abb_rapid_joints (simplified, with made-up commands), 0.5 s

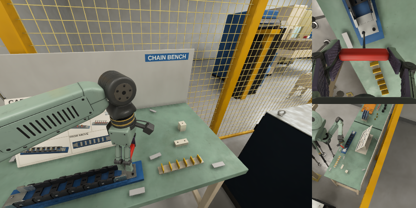R joints -71 114 56 131 50 97 46, 502 -30 151, 0 0 -100, 90 -44 0, 79. Torso joints 609. Base. Head -20 31. Camera 240 -31 502, 80 -29 -52, -34 -94 0
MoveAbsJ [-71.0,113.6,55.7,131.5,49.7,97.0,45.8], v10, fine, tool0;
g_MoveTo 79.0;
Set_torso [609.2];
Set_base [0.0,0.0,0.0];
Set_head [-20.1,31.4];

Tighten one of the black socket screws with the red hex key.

MoveAbsJ [-71.2,113.9,56.0,131.3,49.7,96.7,-17.4], v10, fine, tool0;
g_MoveTo 69.7;
